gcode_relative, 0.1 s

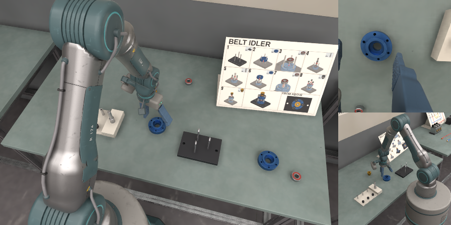R 503 0 66, 1 8 -100, 19 98 8, 90. Base. Camera -23 -268 938, 53 18 -83, 27 -96 -3

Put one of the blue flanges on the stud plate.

G4 P0
